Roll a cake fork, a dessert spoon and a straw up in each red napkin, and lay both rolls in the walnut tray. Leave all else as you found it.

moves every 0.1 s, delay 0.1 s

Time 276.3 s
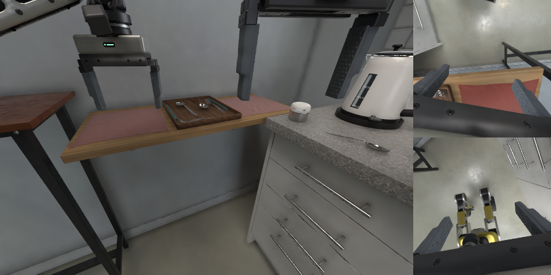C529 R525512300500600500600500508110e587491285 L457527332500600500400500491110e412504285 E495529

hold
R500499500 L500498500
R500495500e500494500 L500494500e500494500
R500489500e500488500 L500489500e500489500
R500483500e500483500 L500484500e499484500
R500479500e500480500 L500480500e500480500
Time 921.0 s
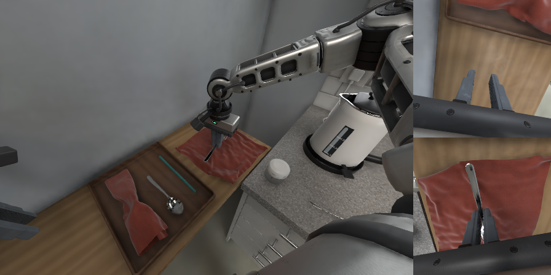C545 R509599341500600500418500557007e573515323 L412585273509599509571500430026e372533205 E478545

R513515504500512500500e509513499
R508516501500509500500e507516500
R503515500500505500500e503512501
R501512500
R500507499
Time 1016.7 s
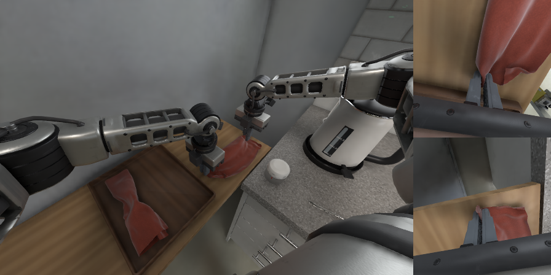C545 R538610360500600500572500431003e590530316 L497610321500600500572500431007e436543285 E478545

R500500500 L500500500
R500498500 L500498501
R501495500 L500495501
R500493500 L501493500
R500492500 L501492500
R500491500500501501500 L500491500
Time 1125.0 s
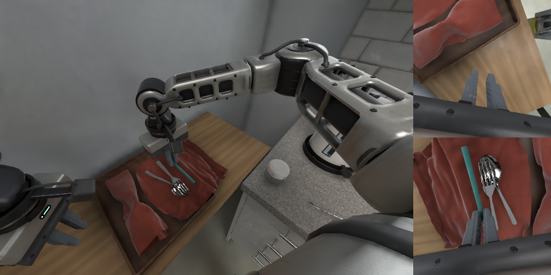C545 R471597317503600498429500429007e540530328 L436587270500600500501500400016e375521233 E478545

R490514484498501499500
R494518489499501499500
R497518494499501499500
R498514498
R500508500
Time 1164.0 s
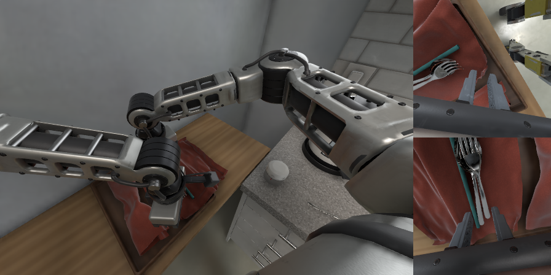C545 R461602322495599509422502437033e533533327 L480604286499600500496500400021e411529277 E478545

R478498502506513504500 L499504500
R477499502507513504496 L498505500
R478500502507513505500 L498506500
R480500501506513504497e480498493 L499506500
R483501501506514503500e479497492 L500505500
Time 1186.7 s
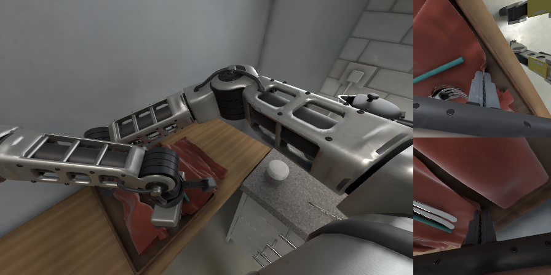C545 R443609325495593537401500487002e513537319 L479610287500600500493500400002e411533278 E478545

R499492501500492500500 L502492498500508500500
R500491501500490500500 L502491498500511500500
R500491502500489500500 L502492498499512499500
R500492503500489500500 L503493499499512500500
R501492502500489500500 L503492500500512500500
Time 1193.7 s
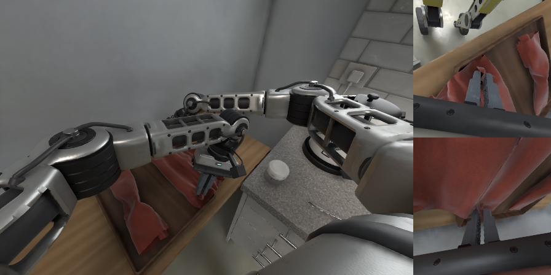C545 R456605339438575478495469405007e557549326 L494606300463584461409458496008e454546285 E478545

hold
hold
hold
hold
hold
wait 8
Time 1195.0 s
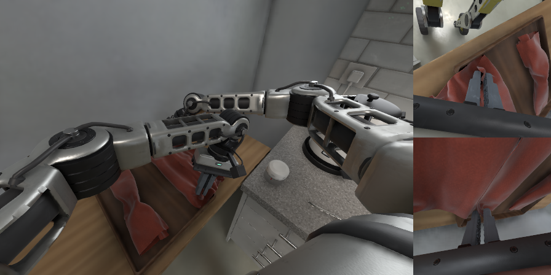C545 R456605339438575478495469405007e557549326 L494606300463584461409458496008e454546285 E478545

hold
hold
hold
hold
hold
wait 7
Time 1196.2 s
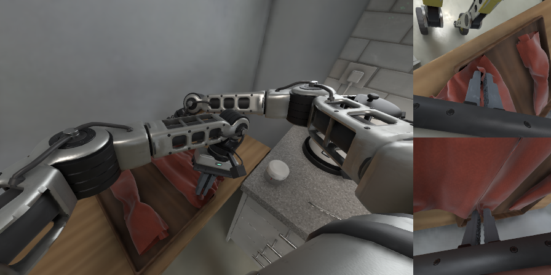C545 R456605339438575478495469405007e556549326 L494606300463584461409458496008e454546285 E478545

hold
hold
hold
hold
hold
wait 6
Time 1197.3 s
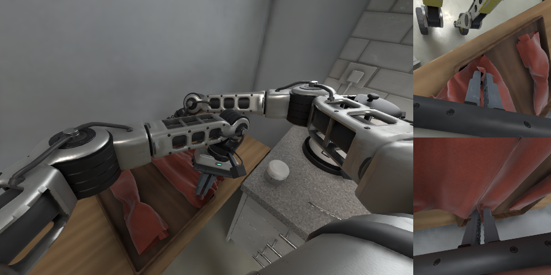C545 R456605339438575478495469405007e556549326 L494606300463584461409458496008e454546285 E478545

hold
hold
hold
hold
hold
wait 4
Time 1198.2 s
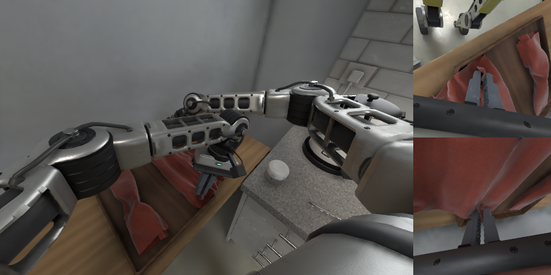C545 R456605339438575478495469405007e556549326 L494606300463584461409458496008e454546285 E478545

R500500500500500500507 L500500500500500500506
hold
hold
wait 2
R501499501 L501499501e501509498
L501498501e501512497
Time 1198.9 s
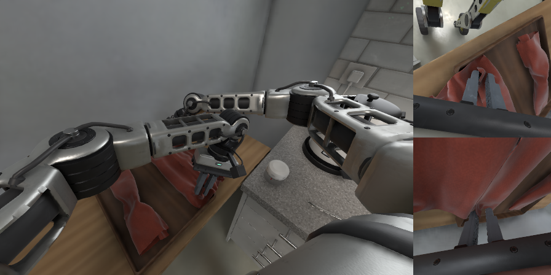C545 R456605339438575478495469405014e557549326 L494606300463584462409458496014e454547284 E478545

L500499501
hold
hold
hold
R503497501501500499500 L503497501502500499500
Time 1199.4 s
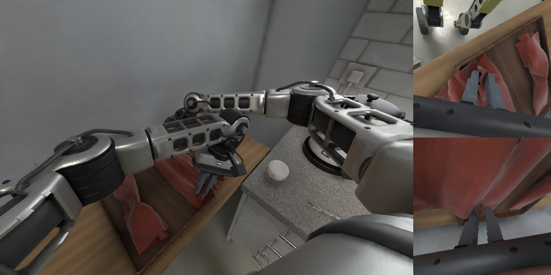C545 R456605339438575478495469405014e557549326 L494605301463584461409458496014e454549284 E478545

R506493503502500498500 L505493502504500497500e496492503
R509489506504500496500 L506491504506500494500e489486504
R511487507506499494505 L508490506508500492503e488482505
R512489509507498493500 L509491510509501491500e488486503
R514492510507498492500 L511492512509502490503e490491502
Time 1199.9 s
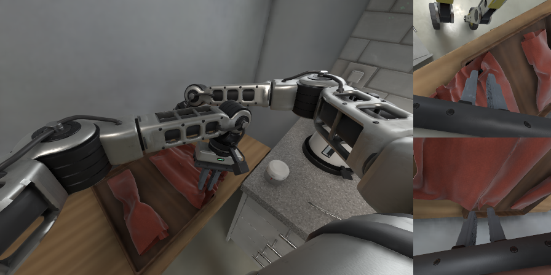C545 R461600342444582484494478403019e559542327 L498601304473592473405470492017e449542286 E478545

R514493512508497491500 L512493515509502490500
R514494513509497491503 L513493516510503490500
R515495514508497492500 L513495518510503489500
R517497514508497492500 L513497520509503489504
R516500515507496493500 L513499520508504491500
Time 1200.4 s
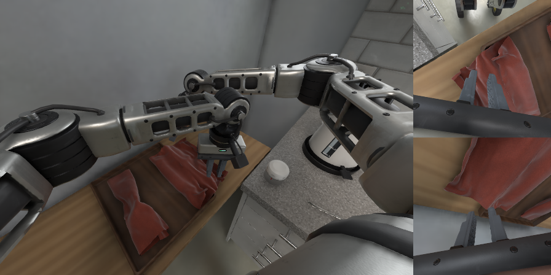C545 R470597350459591495497494400022e559535328 L505598313491599491401490494023e445540286 E478545

R514502514505496494500 L512501519508504492500
R512504512503498495500 L510503516506504494500
R507504509502499497505 L507504511504503496500
R503502504 L504502506
R501501501500500499497 L501501502
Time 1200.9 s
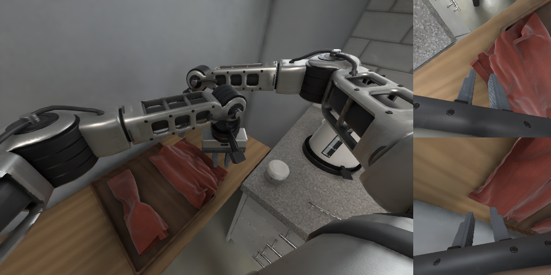C545 R475598355466594499501500400027e559534328 L509599320500600500400500499023e446540286 E478545

hold
hold
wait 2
R500502501501500501500 L503502499
R501505501501500501503 L506504499
R503508502500500502500 L509507498
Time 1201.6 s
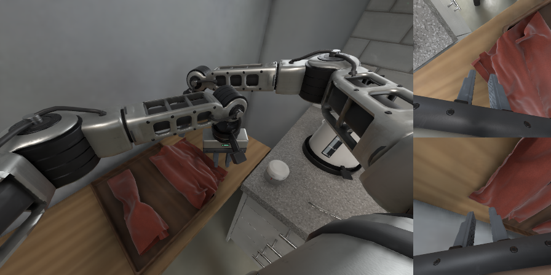C545 R475599355465594500501500400027e560535328 L511600320500600500400500499023e447541286 E478545

R502511503500500502495 L509509498
R501513503500500502500 L506512498
R501514501501500502500e500504500 L503515499
R501514500 L501516499
R502513499 L501514499
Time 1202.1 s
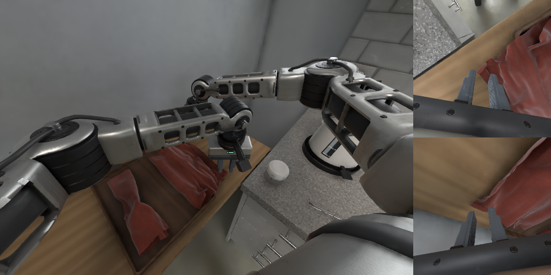C545 R476606356462593501501501400022e561538327 L514607319500600500400500499023e450545285 E478545

R501511499 L500511500
R500507500 L500507501
hold
R500501500
L500500500
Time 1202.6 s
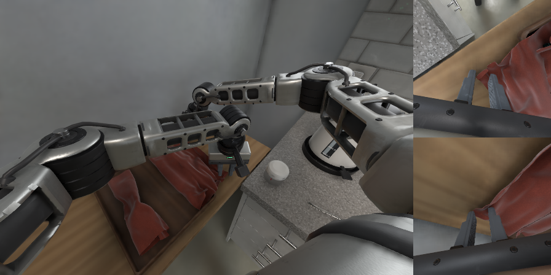C545 R476610356462593501501501400022e560540327 L514610319500600500400500499023e451546285 E478545

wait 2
R499501500 L500501500
R499503500 L500503500
R499503500 L500503500
R499503500 L500503500
R499503500 L500503500
R499503500500500500496 L500503500500500500496
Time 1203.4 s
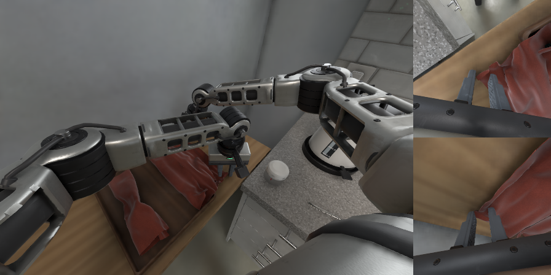C545 R476611356462593501501501400022e560540327 L514612319500600500400500499023e451547285 E478545

R499504499 L499503500
R499504498500500500497 L499504500499500500497
L498504500
R501503498499500500497 L498503500500500500496
R501504498 L497503500
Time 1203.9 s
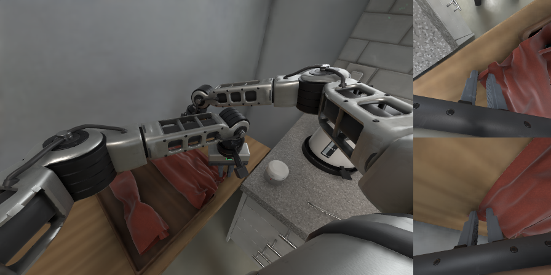C545 R475611356462592501501501400012e560541327 L513612320500600500400500499013e451547285 E478545

R500504499500500499497 L498503500500500500497
R500504498 L497503500
R501504498500500500497 L498503500499500500497
R501504498 L497503500
R501504498500500499505
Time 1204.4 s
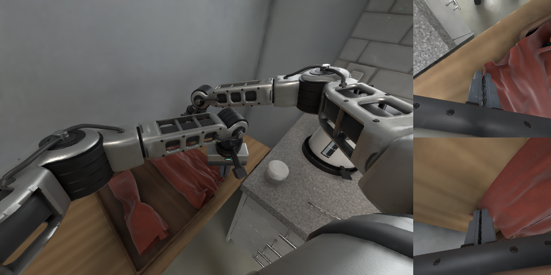C545 R475611355461592501501501400002e560541327 L513612319500600500400500499004e450547285 E478545

L497503500
R500505497499499500495 L496503500500500500495
hold
R501504497 L497503501
R501505498500500499500
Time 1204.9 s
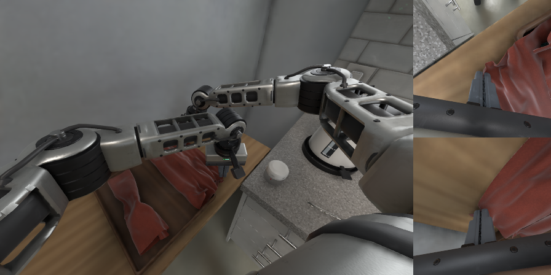C545 R475611354461592500502501400001e560541327 L512612319500600501400500499002e449547285 E478545

hold
L498504500
hold
hold
R500503499 L498502500499499500500
R500500498499501499500 L498500500
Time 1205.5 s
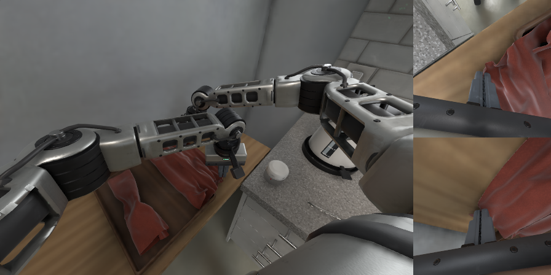C545 R475611354462592501501501400001e560540327 L511612319500600500400500499002e449547285 E478545

R500496498 L498495499
R499492499499502500500 L499490498500498501500
R499490499499502500500 L499489498
R499491499499502499500 L499490499500498500500
R499493500 L499492500
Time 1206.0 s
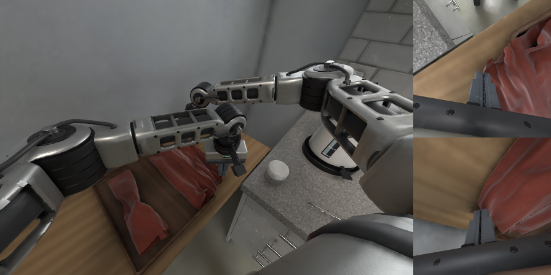C545 R475607353463593500498499400001e560538327 L511608318500600500400500496002e447545285 E478545

R499495500 L500495499499499500500
R500497500 L500498499
R500499500
hold
hold
R499498500500502500500 L500498500500498500500
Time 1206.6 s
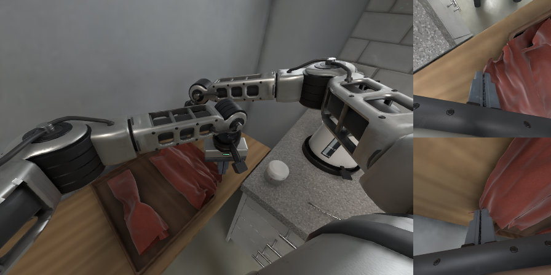C545 R475606353463593500498499400001e560538327 L511606318500600499400499495002e447544285 E478545

R499494499500503500500 L499495498501497500500
R497490499500505499500 L498490496501495500500
R495487498500506499500 L497487495500494500500
R493485497500507499500 L497485495500493499500
R494485496500508498500 L497485494500491500500
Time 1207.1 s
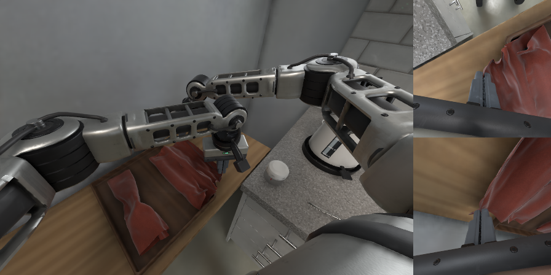C545 R473601352464593503489499401001e559534328 L510602317500600500401500487002e444541286 E478545

R494485494501510498500 L495486493500490500500
R493485493500511499500 L493487492500489500500
R492486492500511500500 L491487491500488500500
R491487492500512500500 L491486491500488500500
R491488491500512500500 L490487490500488500500
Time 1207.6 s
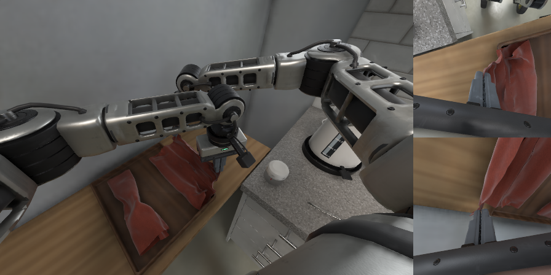C545 R469593349467594510470500405001e556529328 L506594312500600501406500467002e438538286 E478545

R490490490500512500500 L490490489500488500500
R489492490500512500500 L491493489500487500500
R489493490500513500500 L491494489499486500500
R490494490500514500500 L490494489499486500500
R489495490500514500500 L488494489500486500500
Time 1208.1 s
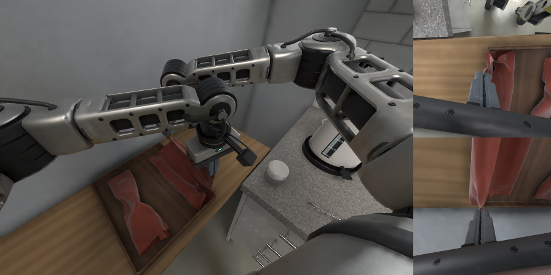C545 R463588343471594518448500414001e550525328 L501589306500600500417500445002e431536285 E478545

R489495489500514500500 L488496489500486500500
R489495489500514500500e482490498 L489497489500487500500
R489497489501514500500e482493498 L490499489500487499500
R489500488501514499500e481497498 L490501489501486498500
R489503487501514499500e478497497 L489504489501486498500e483508494
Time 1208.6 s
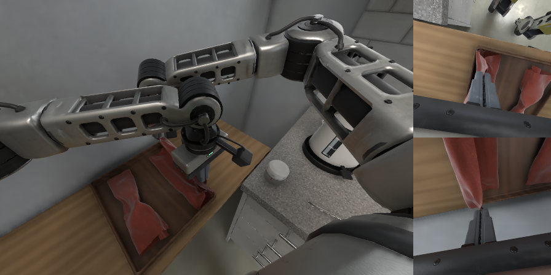C545 R457586337477594526428501431001e540522327 L495587300501600501434502425002e423537283 E478545

R489506488501514499500 L488506488501487498500
R489507489502514499500 L488506488502487498500
R488506489502513499500 L489506488502487498500
R489506490502512499500 L490507489502488497500
R490508490502511499500 L490509490502489496500
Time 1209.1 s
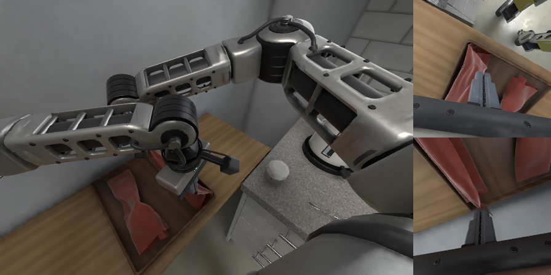C545 R451589331486593533412504452001e527522325 L489590294505600506455507411002e414541278 E478545

R491510490502510498500 L490511491502490496500
R491512491502510498500 L491513492502490496500
R492513492503510499500 L491514493502490496500
R492514493503510499500 L492514493503490496500
R493515493503509498500 L492514493503491495500
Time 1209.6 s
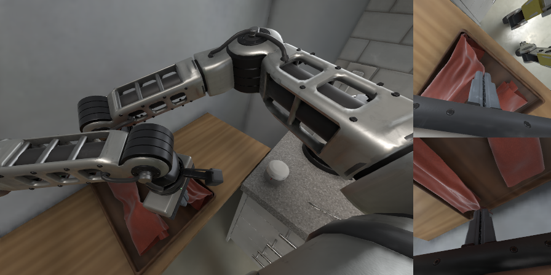C545 R447595326496592539405508470001e515525320 L484597289511599511474514405002e406547272 E478545

R493515492503508498500 L492514494503492494500
R494514493504508498500 L492514495504493494500
R494515494504507498500 L493514495504493494500
R495514495503506498500 L495513495504494494500
R495512495503504498500 L496512495504496495500
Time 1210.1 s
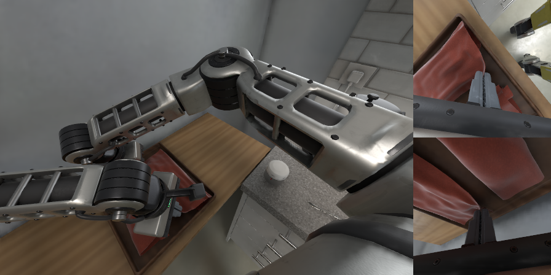C545 R443603323506589545402514486001e505531314 L480604286519596520490522403002e397554263 E478545

R496508496503503498500 L497509496503498496500
R498506497 L499505497502499497500
hold
R500501500
hold
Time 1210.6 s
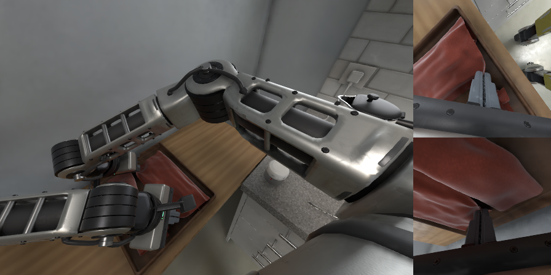C545 R442606321509588548402516490001e502533312 L479608285524594525494527404002e394556259 E478545

L499500500
hold
R499501500 L500502500
R499503500500500500515 L500504499500499500514
R499503499500500500508 L500503499500499500507
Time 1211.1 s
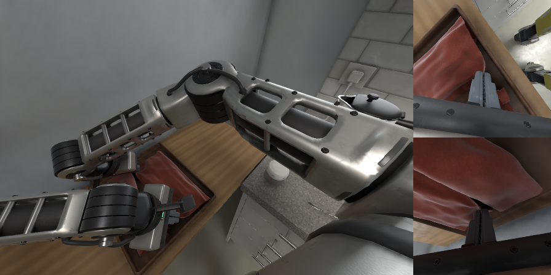C545 R441607321509588547402516490016e502534311 L479608285523594525494527404005e394557259 E478545

R500502499 L500502500500500500509
L500501500
R500501500500500500506
hold
hold
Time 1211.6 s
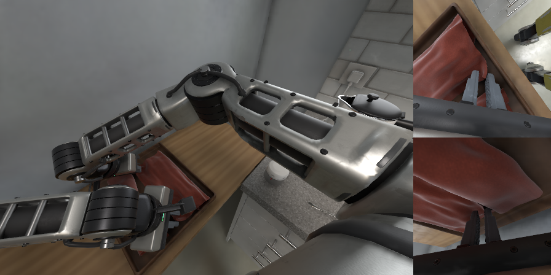C545 R441608321509587548402516490014e502534311 L479609284523594525494527404014e394557258 E478545

hold
hold
L500499500
R500499499 L499498499
hold
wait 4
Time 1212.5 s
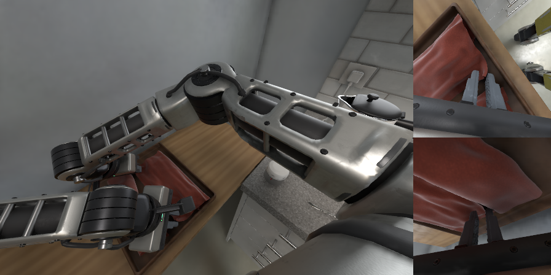C545 R441607321509588548402516490014e502534311 L478608284523594525494527404014e394557258 E478545

hold
R500495499 L500495500499501501500
R500490499499499500500 L500489499499502502500
R500486499498498501500 L500484498498502503500
R499484499498496502503 L501483498497504503503
R500487501497492501500 L502487499498508504500
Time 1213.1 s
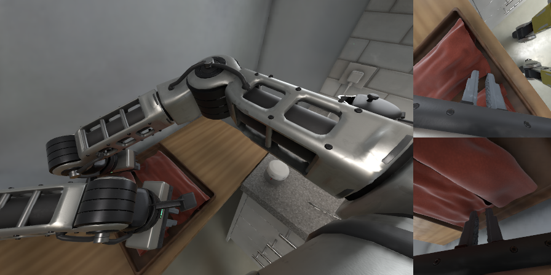C545 R441602320506589546402514486017e504530313 L478602284521596521489524403016e395553262 E478545

R502492502496488500500 L503492501498511506503
R504496504495487499500 L506495504498513506500
R505497507495487499505 L508497506498513506500
R506497509496487500500 L508498507498513506500
R506497510496487500500 L508498508498513506505
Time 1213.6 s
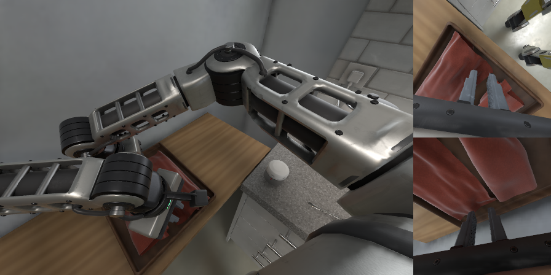C545 R443599323497592539408513462022e512528318 L482600286514598513465518408019e402547270 E478545

R507498511495487499500 L508498508498513505500
R507500511495487499503 L508499508498513505500
R507502509496486500500 L508501509499514505500
R507503509496487500500 L509502510499514504500
R506504509496488499500 L508502509498512503500
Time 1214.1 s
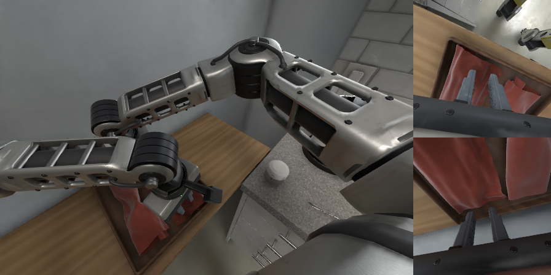C545 R447599328489595529421510440025e522528323 L486599291507599508441510420024e410544276 E478545

R506504509496489499500 L506502508499511503504
R505503507497492500500 L505502506499509502500
R503501505498495500500 L505502504500506501497
hold
hold
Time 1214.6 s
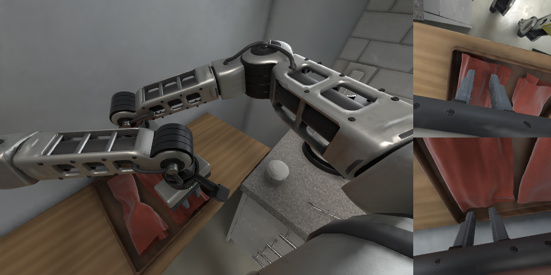C545 R449600332486596523430507429025e526529325 L489600293505600505430507429025e415543278 E478545

L500500500500500500500
hold
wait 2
R501503500 L500502500
R501506499500499500500 L499506501
R501510499 L499510501
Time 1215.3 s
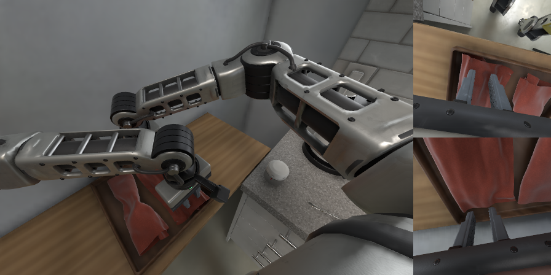C545 R449601331486596523430507429025e526530325 L489602294505600505430507429025e415544278 E478545

R501513499 L500513500
R502514498 L500514499
R503513498 L500513499500500500503
R502511499 L500510500
R501508501500500500497 L500508500499500500494
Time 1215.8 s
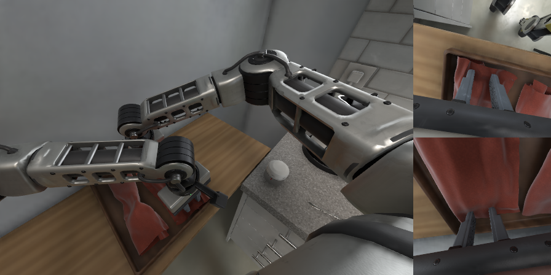C545 R450608331486596523430507429025e526533325 L489608294505600505430507429028e415547278 E478545

R500504501500500500496
L500501499
R500500500500500500503
hold
hold
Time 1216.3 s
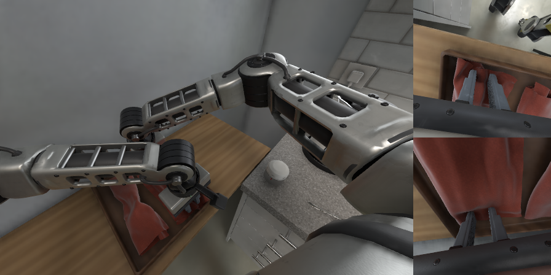C545 R450609331486596523430507429024e526534325 L489609293505600504430507429021e415548277 E478545

hold
L500500500500500500505
L500501500
R500502500 L500502500
R499503501 L500503500500500500496
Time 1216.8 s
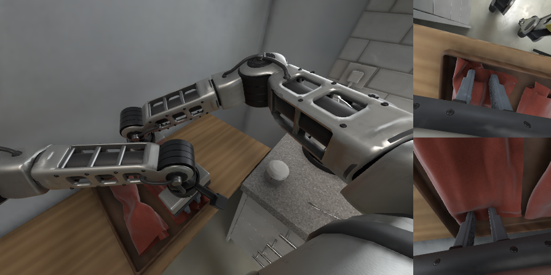C545 R450610331486596523430507429024e526534325 L488610293505600504430507429026e415548277 E478545

R499503501 L500503501
R500504500 L500503501
L500503500
hold
L500503500500500500500
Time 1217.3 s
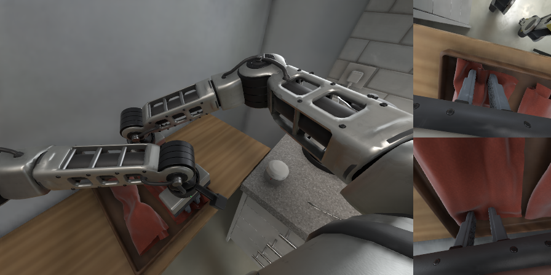C545 R450610331486596523430507429024e526534325 L488610294505600505430507429022e415548278 E478545

L500503500500500500504
hold
hold
L500503500500500500496
hold
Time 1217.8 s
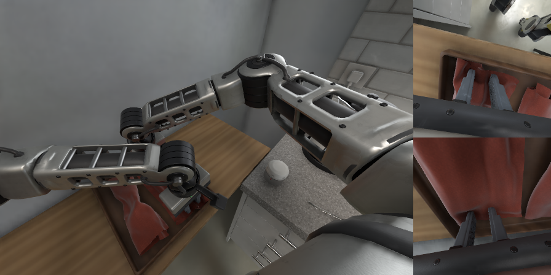C545 R450610331486596523430507429024e526534325 L488610294504600505430507429022e415548278 E478545

hold
hold
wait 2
L500502500500500500504
hold
L500503500
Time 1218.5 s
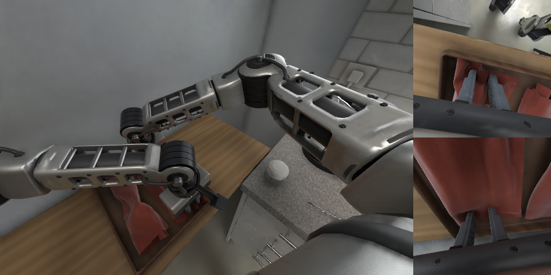C545 R450610331486596523430507429024e526534325 L488610294504600505430506429026e415548278 E478545

R500503500500500500495 L499503499500500500490
R499503500 L499503499500500500490
R499504499500500499497 L499503499
R499504499 L499503499
R499503499500500500497 L498503498500500499496
